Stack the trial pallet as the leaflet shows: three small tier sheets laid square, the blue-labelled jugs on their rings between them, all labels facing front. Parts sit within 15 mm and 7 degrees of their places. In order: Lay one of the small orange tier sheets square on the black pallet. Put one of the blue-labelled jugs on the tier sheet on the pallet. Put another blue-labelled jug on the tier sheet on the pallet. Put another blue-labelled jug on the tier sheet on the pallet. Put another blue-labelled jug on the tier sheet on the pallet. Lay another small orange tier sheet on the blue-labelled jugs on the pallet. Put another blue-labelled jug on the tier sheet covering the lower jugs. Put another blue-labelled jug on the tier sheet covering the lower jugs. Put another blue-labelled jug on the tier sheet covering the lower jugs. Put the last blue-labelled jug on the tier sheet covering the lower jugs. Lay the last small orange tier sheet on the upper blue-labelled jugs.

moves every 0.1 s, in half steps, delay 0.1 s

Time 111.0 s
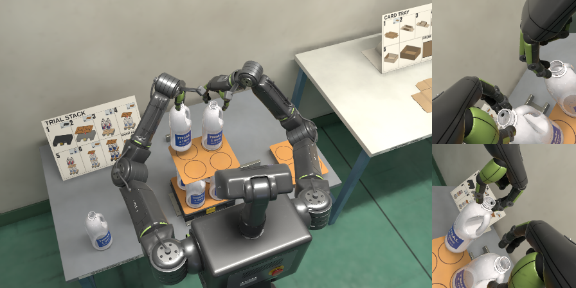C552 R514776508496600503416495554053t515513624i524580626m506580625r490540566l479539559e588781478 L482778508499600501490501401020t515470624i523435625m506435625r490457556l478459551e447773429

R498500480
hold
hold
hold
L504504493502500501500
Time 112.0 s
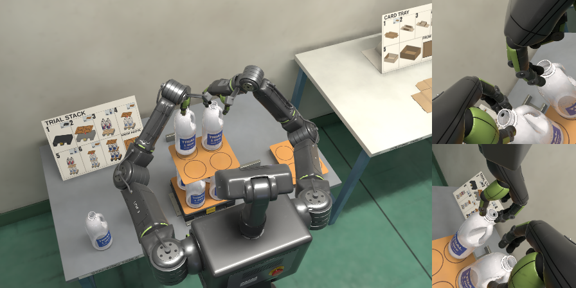C552 R514777504496600503416495554053t515513624i524580626m506580625r490540566l479539559e589781477 L486783506499600502491502400020t515470624i523435625m506435625r490457556l478459551e448777429

R499498497 L501512494
L500510496
L499506497
L499504497t501485496m500508497
L499502497
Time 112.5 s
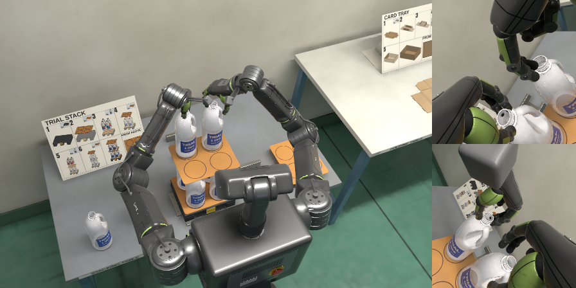C552 R514777504496600503416495554053t515513624i524580626m506580625r490540566l479539559e589781477 L486786506499600502491502400020t515470624i523435625m506435625r490457556l478459551e448780428

L499502497t501488497i499507498m500506498
Lt501496499i500502499m500502499
L500500496t500501500i500499500m500499500
Lt500503500i500496500m500496500
L499500497t500505500i500495500m500495500
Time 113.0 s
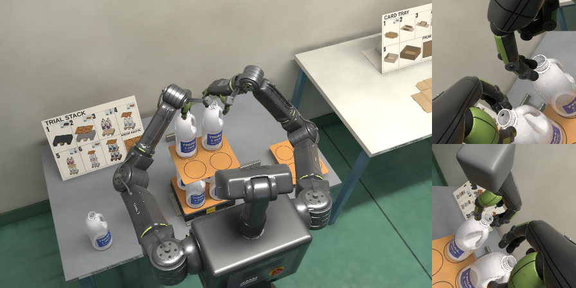C552 R514777504496600503416495554053t515513624i524580626m506580625r490540566l479539559e589781477 L486787506499600502491502400023t515472624i524434625m506434625r490457556l478459551e447780428

Lt500516500i500484500m500484500r500502504l500501504
Lt501514500i500488500m500487500r500501503l500501503
Lm500491500r500502507l501502506
Lt500503500r500501504l500500503
Lr500500504l500500503
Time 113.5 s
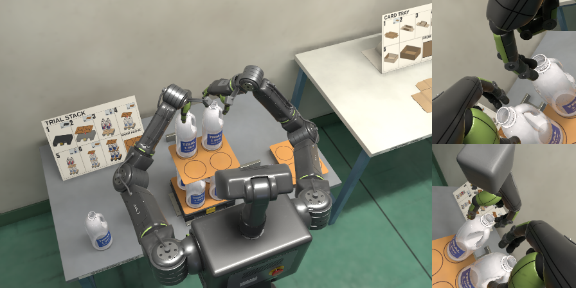C552 R514777504496600503416495554053t515513624i524580626m506580625r490540566l479539559e589781477 L486787506499600502491502400052t515487624i524420625m506419625r490459561l478460555e448781428

L499490497r500500502l500500502
L499478497r500500502
L501460498r500500502
R497498493 L495448497r500500502l500500501
R488506478 L469450478500502500500r500501501e471460487
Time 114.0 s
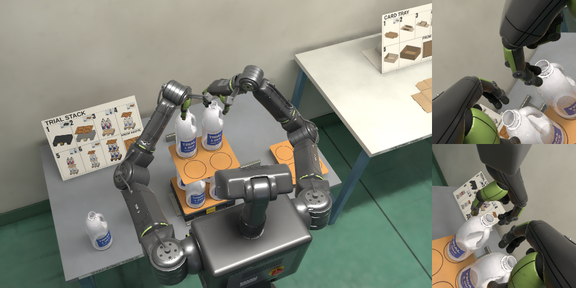C552 R514777504496600503416495554053t515513624i524580626m506580625r490540566l479539559e589781477 L486781506499600502491502400052t515487624i524420625m506419625r490459565l478460558e448778429

R476518459500498500500 L440464456499506497500r500501501e440478468
R460530443498496499500 L417486440l501501501e427506455
R449542431498496496500 L411510431499504497500
R440544430499496497500 L413518432499504497500
R436552432498494499500 L416528434498504499500
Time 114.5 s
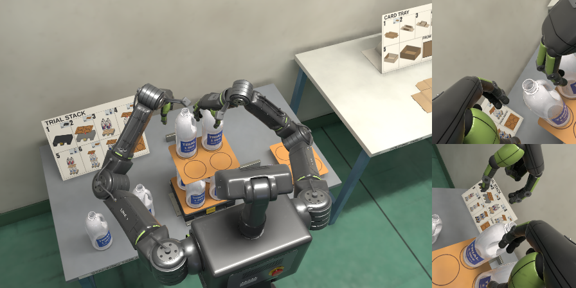C552 R505784492497600502415497552053t515513624i524580626m506580625r490540566l479539559e585786477 L468777494501600502487503401052t515487624i524420625m506419625r490460566l479461560e434776420

R434560440 L417538440498504499500
R431564448498496499500 L418544442498504499500
R429570456 L421550444497504501500
R427576462500498500500 L426554445
R427578474 L431558448
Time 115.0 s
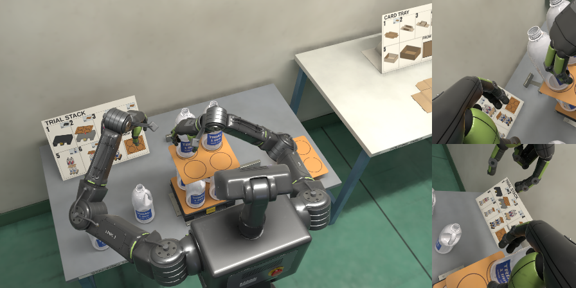C552 R485802478499600501413498549053t515513624i524580626m506580625r490540566l479539559e572794474 L446789478501600501484502401052t515487624i524420625m506419625r490460566l479461560e419787401

R427578485 L435562448500502500500
R428576495500500500500 L442564450499504502500
R427576500 L442566450
R430578499500498500500 L445568452
R431578497 L448572454498502499500
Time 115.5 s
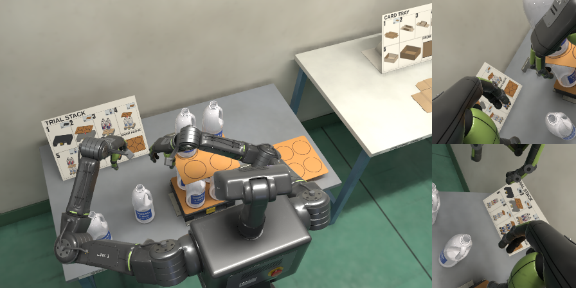C552 R465823475500600500412500548053t515513624i524580626m506580625r490540566l479539559e559803467 L428807465501600501482501402052t515487624i524420625m506419625r490460566l479461560e411796379

R429578494e452502475 L451576453
R427576493501498503500e449480483 L448578454499502502500e501518430
R434570492e448472482 L448576454
R445562490500500500500e447474479 L448576454
R459548491500500500500e455478482 L447576453500502500500
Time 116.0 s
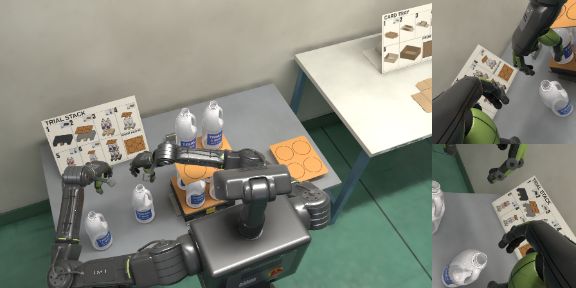C552 R446844473500600500412500547053t515513624i524580626m506580625r490540566l479539559e546802460 L414828453501600500480500402052t515487624i524420625m506419625r490460566l479461560e409800359

R473532495e466484483 L449578452
R487512499e480488490 L455570458
L463562465499502502500
L474550474
L482534484502502501500
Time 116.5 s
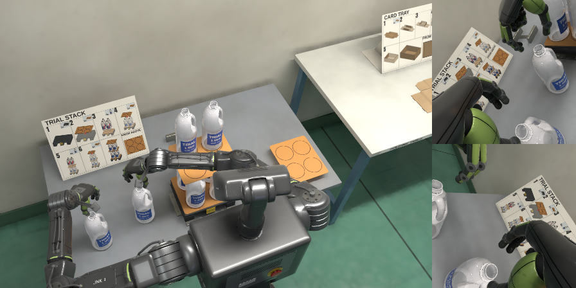C552 R440851472500600500412500547053t515513624i524580626m506580625r490540566l479539559e539798457 L401848442500600500479500402052t515487624i524420625m506419625r490460566l479461560e410800347

L491518492
hold
L504498498499500502500
hold
hold
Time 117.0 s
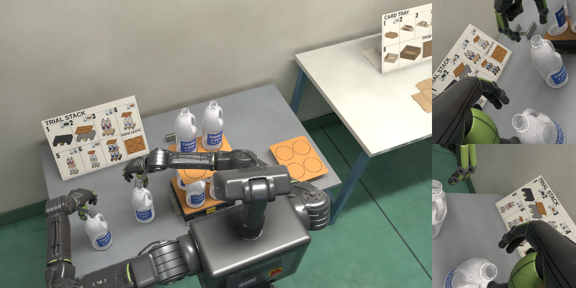C552 R440851472500600500412500547053t515513624i524580626m506580625r490540566l479539559e539798458 L399851441500600500478500402052t515487624i524420625m506419625r490460566l479461560e411801345

hold
hold
R504498500 L503496499
L504496500
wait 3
R506526499500498500500e497500498 L504496498
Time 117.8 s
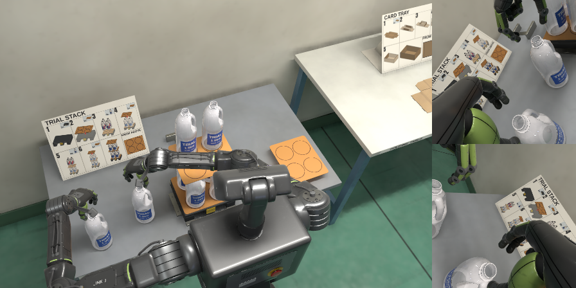C552 R440851473500600500412500547053t515513624i524580626m506580625r490540566l479539559e539798458 L399851441500600500478500402052t515487624i524420625m506419625r490460566l479461560e411801345

R507552497t500505501i500495500m500496501e495508492 L506496499
R507554500e494514487
R503538499t500511500i500490500m500490500 L503496499
R502524501t500502500i500498500m500498500
R503512499t500507499i499496500m500496499r500500499l500500499
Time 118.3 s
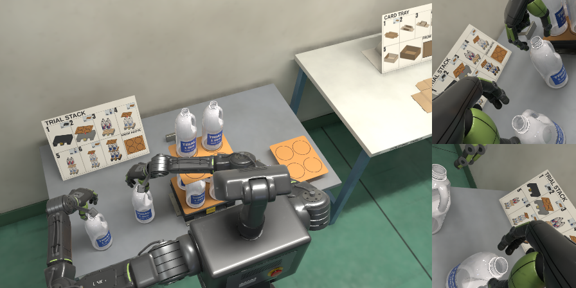C552 R441861473500600500411500546042t515518625i524575626m506576626r490540566l479539559e538800456 L399851441500600500478500402052t515487624i524420625m506419625r490460566l479461560e411801345

Rt500508500i500490500m500491500r500499500l500500501
Rt500511500i500488500m500488500r500500501
R503498499t500505500i500497499m500495500r500500501
Rt500507498i499497498m500497498r500500499l500500499
Rt501513496i499495498m500495497r500500497l500500497
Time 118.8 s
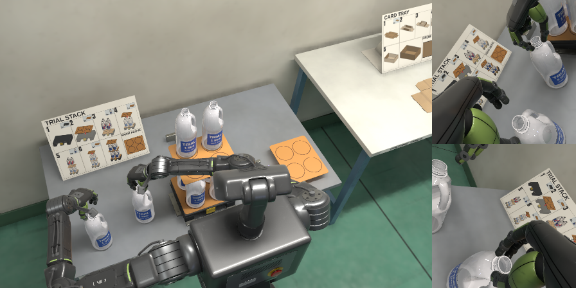C552 R440863473500600500411500546022t515528625i524563626m506565626r490540566l479539560e538801455 L399851441500600500478500402052t515487624i524420625m506419625r490460566l479461560e411801345

R503496499t501517495i499491498m500492497
R503488499t500514496m500492497r500500497l501500497
R504478500t500514496m500491497r500500497
R504460500t500512497i499495499r500500497l501500498
R504444500t500509498i499497500m500493498r500500497l500500498
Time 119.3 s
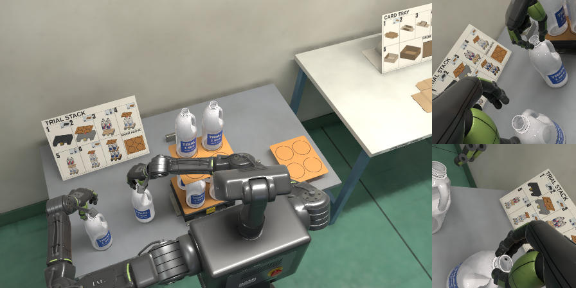C552 R440861473500600500411500546018t516531624i523561624m506566625r490540562l479540556e538800456 L399851441500600500478500402052t515487624i524420625m506419625r490460566l479461560e411801345

R503434499i499497499r500500497l500500498
R505440496l500500498
R505462496r500501497l500501498
R504484498
hold
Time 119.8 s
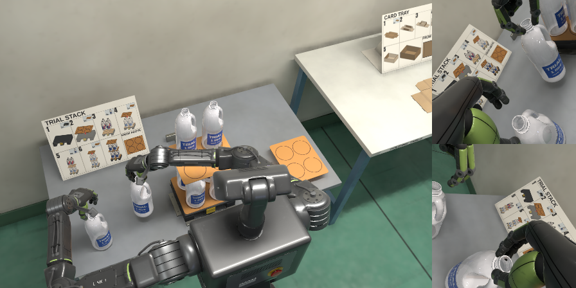C552 R441848473500600500411500546018t516530624i523561625m506565625r491540559l479540553e540795460 L399851441500600500478500402052t515487624i524420625m506419625r490460566l479461560e411801345

Rt499510497r499501499l500501499
R503494499
R506476499e501476510
R509452496501498503500i500497499r500501499l500501499e506458520
R518428497501496503500t500511497i500496499e516452527
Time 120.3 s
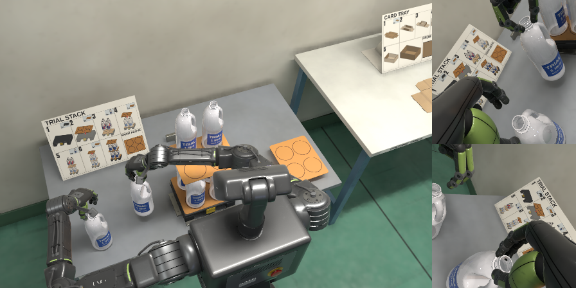C552 R441846473500600500411500546018t516531624i523561625m506565625r490541557l478541552e540793461 L399851441500600500478500402052t515487624i524420625m506419625r490460566l479461560e411801345

R524410499501496503500r500502499e523450528
R532406498502496504500t500512496m500492497e528440531
R535406496502494504500t500513496i499496499e532438529
R539404491501494503500t500515495i499495498m500491496e535444524
R541400487501494503500e532450520
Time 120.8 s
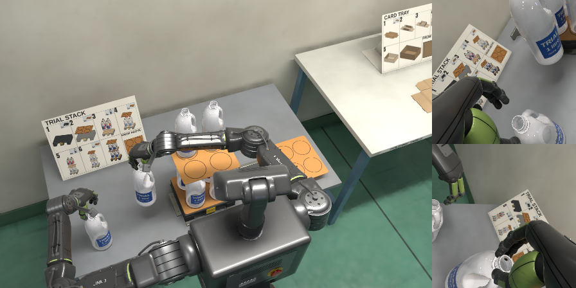C552 R447824472497600502409496542017t516531624i524561625m506566625r490543556l478542551e548778469 L399851441500600500478500402052t515487624i524420625m506419625r490460566l479461560e411801345

R544400490501494503500t500515495i499494498m500490496e538454519
R549404493499494502500e537458516 Le501504503
R553402498499494502500e543456515 L503494499500500500500
R557406502499492502500e542458512
R562406506498490499500
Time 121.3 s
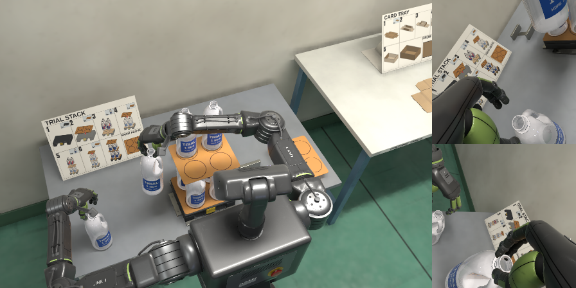C552 R459798470494600502407494537017t516531624i524560624m506565625r490543556l478542551e559766474 L399851441500600500478500402052t515487624i524420625m506419625r490460566l479461560e411801345

R569414507498486496500
R580428514496482495500e550488510
R592448526495482492500
R598470535497482493500
R601486539499484494500
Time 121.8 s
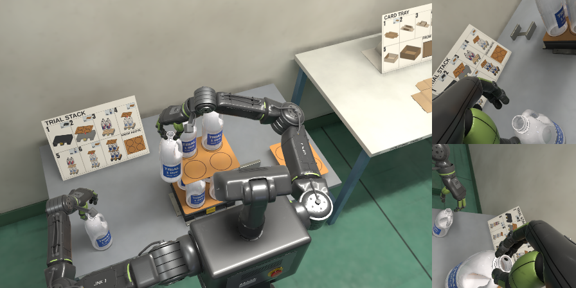C552 R478778474497600499403497525017t516531624i524560624m506565625r490543556l478542551e574760477 L399851441500600500478500402052t515487624i524420625m506419625r490460566l479461560e411802345

R605498539499484497500
R605502539499486497500
R603502538499488497500e581516494
R599502538501488498500e577512489
R589500534501490498500
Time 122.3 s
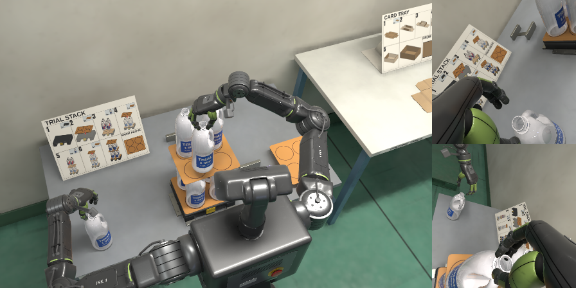C552 R505777484499600499401500512017t516531624i524560624m506565625r490543556l478542551e596764477 L399851441500600500478500402052t515487624i524420625m506419625r490460566l479461560e411802345

R578502529501490498500
R559500522502492501500 L501496498
R541502514502494501500
R521502504
R507500500
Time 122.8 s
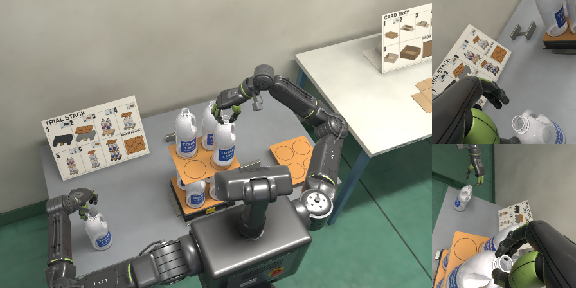C552 R523778491499600500400499503017t516531624i524560624m506565625r490543556l478542551e610768474 L399851441500600500478500402052t515487624i524420625m506419625r490460566l479461560e411802345

hold
hold
R499504502
R495510504
R495516504501502503500
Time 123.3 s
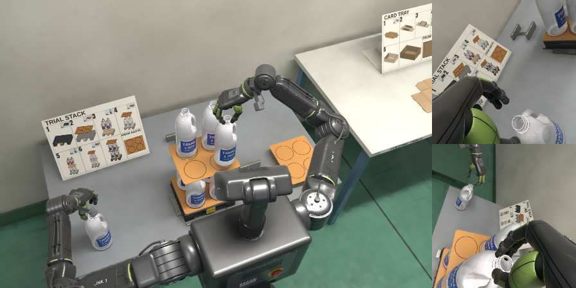C552 R524779492499600500400499503017t516531624i524560624m506565625r490543556l478542551e610768474 L399851441500600500478500402052t515487624i524420625m506419625r490460566l479461560e411802345

R495518504
R497518505
R498516503
R499514502
R501510498
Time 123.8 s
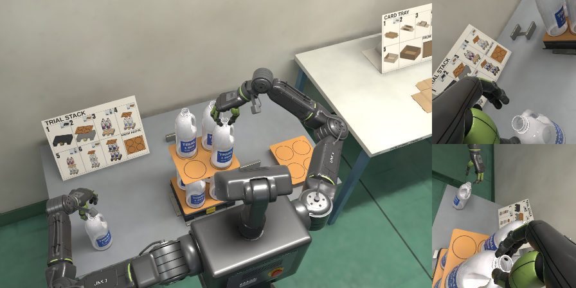C552 R522784493498600501400498504017t516531624i524560624m506565625r490543556l478542551e610771474 L399851441500600500478500402052t515487624i524420625m506419625r490460566l479461560e411802345

R503506499
R503504499
R503502499
R503502499t500511497i499496499m499492498
Rt500504499i500499500m500497499
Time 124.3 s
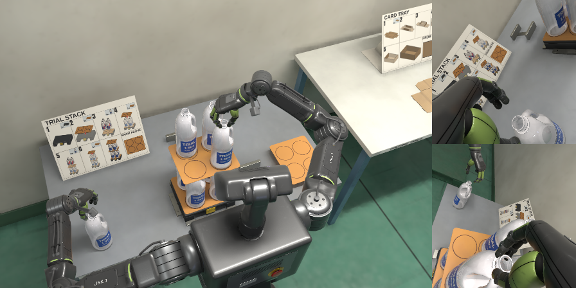C552 R521786493498600501400498504017t516531624i524560624m506565625r490543556l478542551e610772474 L399851441500600500478500402052t515487624i524420625m506419625r490460566l479461560e411802345

R502500497t500499500i500501500m500501500
R502500497t500497500i500503500m501503500
Rt500495500i500505500m500505500
Rt500483500i500518500m500516499r500498504l501498503
Ri500516501m500512500l500499503
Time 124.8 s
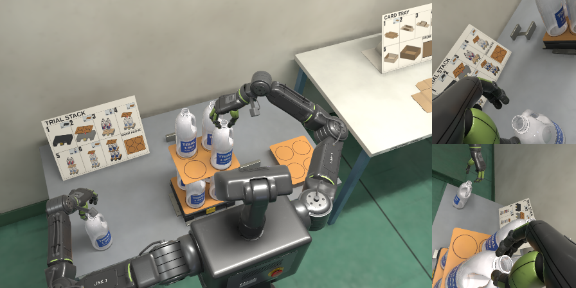C552 R521787493498600501400498504023t516528624i524563625m507569625r490543556l478542551e610772474 L399851441500600500478500402052t515487624i524420625m506419625r490460566l479461560e411802345

Rt499489500r500498507l500499504
Ri500504500r500500504l500499502
Rr500500504l501497504
R503496499i500501500r500500502l501498503 L503502499
R503490499r500500502l501499503 L503526499
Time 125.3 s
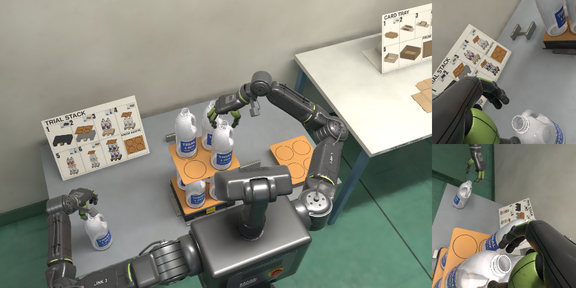C552 R521787493498600501400498504052t515513624i524579625m507581625r490541563l478540556e610772474 L399851441500600500478500402052t515487624i524420625m506419625r490460566l479461560e411802345

R504478498r500500502 L503550499t500495500i500505500m500505500
R502460497 L503552499
R502450497r500499501l500500501 L503540499t500490500i500510500m500510500
R505464496 L501522498t500497500i500501500m500501500
R504486498 L501510498t501493499i500503500m500503499r500500498l500499498
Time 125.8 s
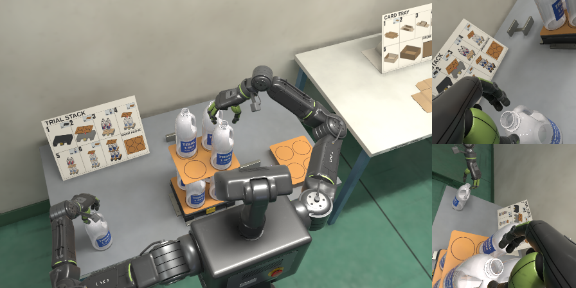C552 R521779493498600501400498504052t515513624i524580625m507581625r490541566l479539559e609769475 L399861441500600500478500402042t515482624i524425625m506425625r490460566l479461560e413807347

Lt500493500i500508500m500509500r500499500l500499500
L503498499t500490500i500511500m500512500r500500501
Lt500491500i500511500m500511500r500500501l500500501
Lt500496499i500502499m500501499
Lt501489497i499503499m500502498r500500497l500500498
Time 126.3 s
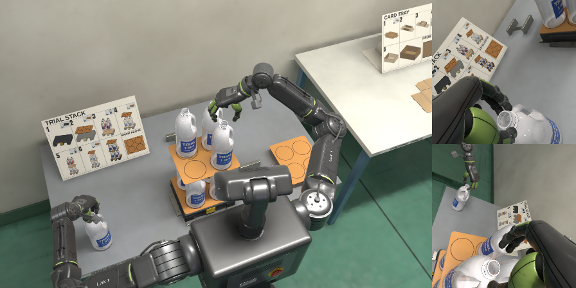C552 R522778493498600501400498504052t515513624i524580625m507581625r490540566l479539559e608768475 L399863441500600500478500402022t515472625i524435626m506435626r490460566l479460559e413807347

Lt502483494i498505497m500505496
L501488498i499507498r500500497l501500497
L501476498t501487497i499508498m500507498r500500497
L501456498t500491498i499507499m499506499r500500497l501499498
L501442498r500500497l500500498
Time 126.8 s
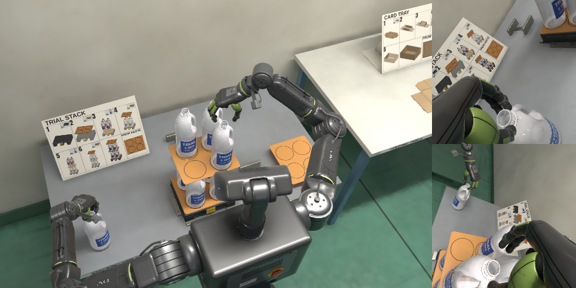C552 R521778493498600501400498504052t515513624i524580625m507581625r490540566l479539559e608768475 L399861441500600500478500402021t516470623i524434625m507434624r490460563l479460557e413806346

L500436500r500500497l500500498
L502442501m500505498l500500498
L503462502r500499497l500499498
hold
Ll500499498
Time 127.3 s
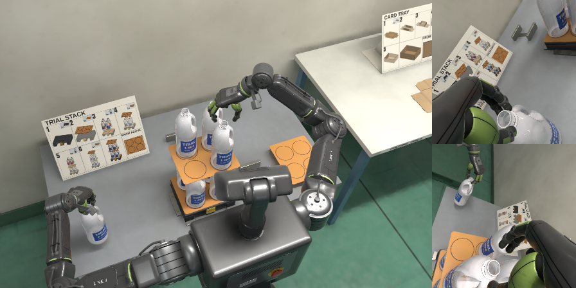C552 R522778493498600501400498504052t515513624i524580625m507581625r490540566l479539559e608768475 L399848441500600500478500402021t515471624i523435625m506435625r490460559l479460553e410801346

hold
R506496499 L504494498t500489497r500499499
R519488507502500501500e512490496 L515480502500504500500
R535480515 L528462508500510500500
R551476520 L548444518500512500500r499499499l500499499
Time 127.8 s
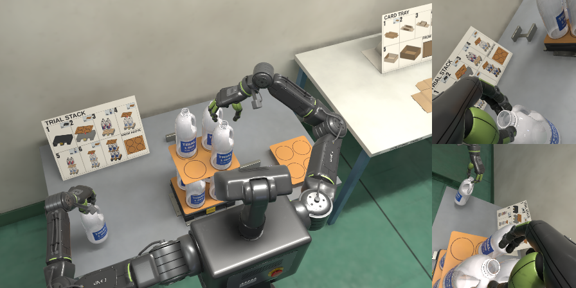C552 R523777494498600501400498504052t515513624i524580625m507581625r490540566l479539559e609767474 L400846442500600500477500403021t515471624i523435625m506435625r490458557l479459551e410801346

R559476522 L562436524500510500500
R554480519 L571432525501508498500
R539488512 L577432524499508497500
R522494506 L578430522500510500500
L575430523500508500500
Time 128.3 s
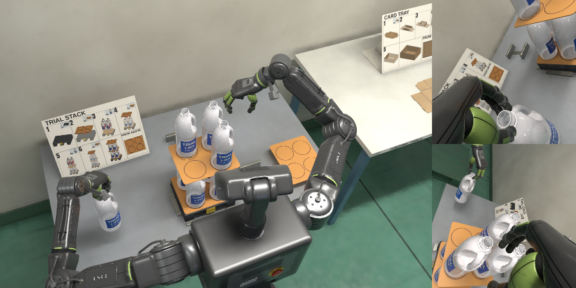C552 R535772499498600501400498504052t515513624i524580625m507581625r490540566l479539559e616766472 L416830448501600500468500405021t515471624i523435625m506435625r490458556l478458551e409800353

L573428522500508500500
L575424523499508497500
R502498497 L577422524499508497500
L579424525500510500500
L579428525500510500500
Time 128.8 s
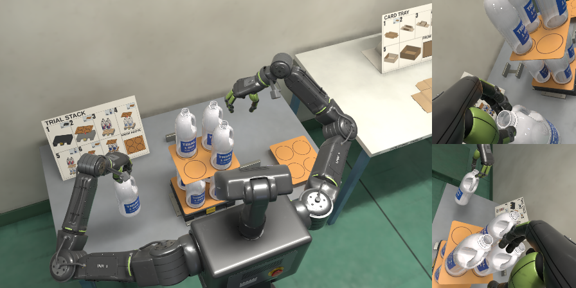C552 R536772499498600501400498504052t515513624i524580625m507581625r490540566l479539559e616766472 L436811454501600500461500408021t515471624i523435625m506435625r490458556l478458551e410799369

L580430523501510498500
L581432524501510498500
L582432527500512500500
L580434530498512499500
L580436530499510497500
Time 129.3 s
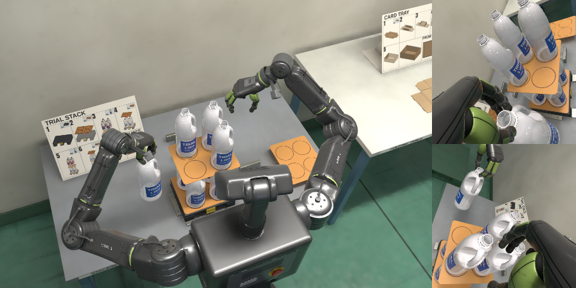C552 R536772499498600501400498504052t515513624i524580625m507581625r490540566l479539559e616766472 L457793461501600500452500412021t515471624i523435625m506435625r490458556l478458551e415793392

L583438530501510498500
L586440532502510501500
L589446534500512500500
L589456538501512498500
L580478542501512498500
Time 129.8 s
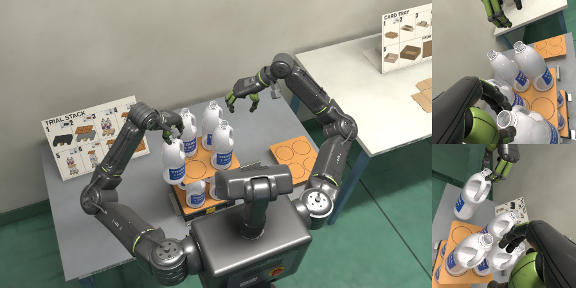C552 R536772499498600501400498504052t515513624i524580625m507581625r490540566l479539559e616766472 L480777471502600499443500418021t515471624i523435625m506435625r490458556l478458551e427781414

L565500540501512498500
L542518531501510498500t501488497i499507498r500499500
L522524518501508498500t501486496i499508498m500506498
L506518506t501488497i499507498m500505498
Lt500490497i500506498
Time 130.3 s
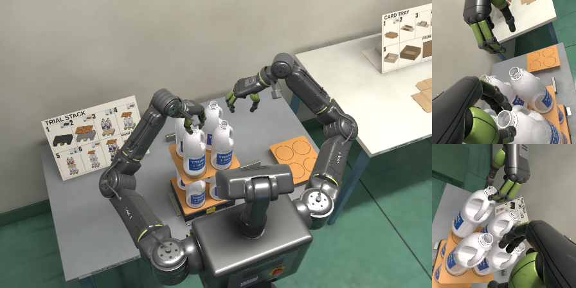C552 R537772499498600501400498504052t515513624i524580625m507581625r490540566l479539559e616766472 L496778480502600498435500424020t515470624i523435625m506435625r490457556l478458551e438779423

L498498496
hold
Li499505499m500504499
hold
R498498496 L498498496
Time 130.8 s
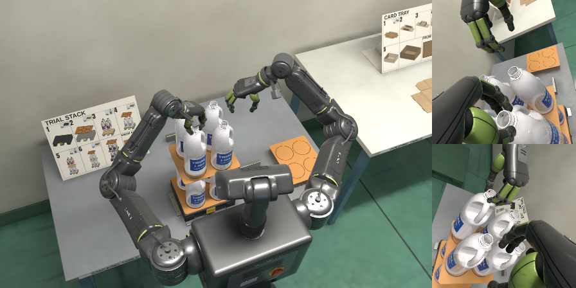C552 R536772499498600501400498504052t515513624i524580625m507581625r490540566l479539559e616766471 L496779481503600498435501424020t515470624i524437625m506435625r490457556l478458551e438779423

R496498495 L496498495
R496498495 L496498495
hold
R498498496
hold
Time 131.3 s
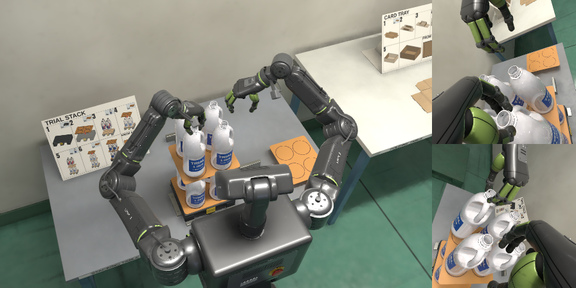C552 R536772499498600501400498504052t515513624i524580625m507581625r490540566l479539559e616766472 L495779481503600499435501424020t514470624i524436625m506435625r490457556l478458551e438780423

L498502499
L501508503502502501500
L501514506504504500500
L501518506
L500518504503502499500
L501514503503502499500t502490498m500506498
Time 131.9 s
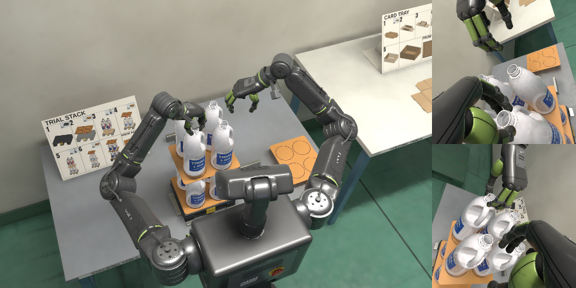C552 R536772499498600501400498504052t515513624i524580625m507581625r490540566l479539559e616766472 L496782482503600500434502425020t514470624i524436625m506435625r490457556l478458551e438782422

L500512500503502499500
L498512499
L497508498
L498506496
L498504496
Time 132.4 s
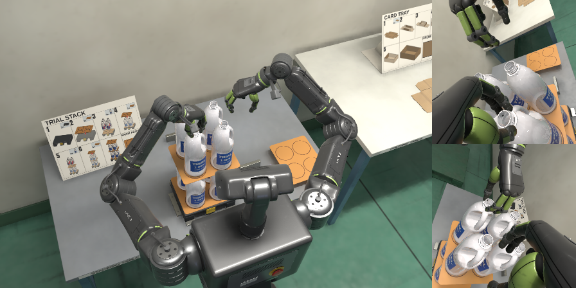C552 R536772499498600501400498504052t515513624i524580625m507581625r490540566l479539559e616766472 L496786483503600502433503426020t516470624i524436625m506435625r490457556l478458551e438785422

hold
L499500497t500495499i499503499m500503499
Lt500499500i500501500m500501500
L499500497t500502500i500498500m500498500
L499500497t500504500i500496500m500496500
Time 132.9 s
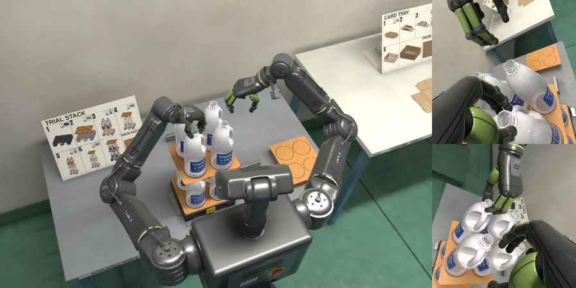C552 R536772499498600501400498504052t515513624i524580625m507581625r490540566l479539559e616766472 L496787483503600502433503426021t516471624i524436625m506435625r490457556l478458551e438785421

Lt500509500i500490500m500490500r500501502l500501501
Lt500515500i500485500m500485500r500502503l500501503
Lm500489500r500503505l501503504
Lr500501506l501502505
Lr500500504l500501502
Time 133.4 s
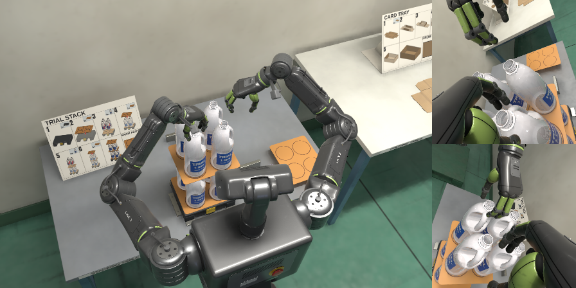C552 R536772499498600501400498504052t515513624i524580625m507581625r490540566l479539559e616766472 L496787483503600502433503426050t516485624i524421625m506420626r490460560l478460554e438785421

Lr500499504l500500502
L498496499499502502500t499487500i500511500m500511500r500500503l500500504
L496494502498504503500i500512500m500512500r500501503
L495494504497504505500t500488500i500512500m500512500
Lt500489500i500512500m500512500
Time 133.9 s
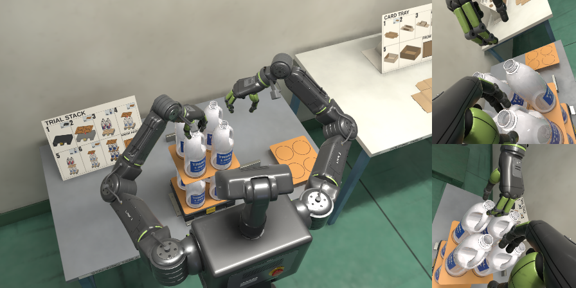C552 R536772499498600501400498504052t515513624i524580625m507581625r490540566l479539559e616766472 L495787484501600500431501427032t515476624i524429625m506429626r490460566l478461559e438784422

L498498499t500492500i500505500m500506500
Lt500497500i499506500m500506500
Lt501496498i499502499m500503498r500500499l501500499
Lt501489496i499505498m500506497r500500497l501500497
L499498497t502481494i499507497m500508496
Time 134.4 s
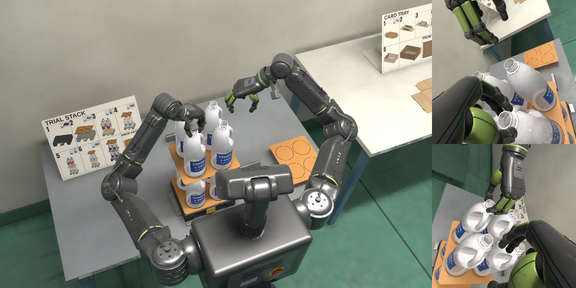C552 R536772499498600501400498504052t515513624i524580625m507581625r490540566l479539559e616766472 L495787484500600500431500428021t515472625i524437626m506436626r490460566l479461559e439783423

L500492496t501482495r500500497
L500482496i499508498m500509497r500500497l500500498
L499476497l500500498
L500478500m499509496r500500497l501500498
L499486497r500500497l501499498
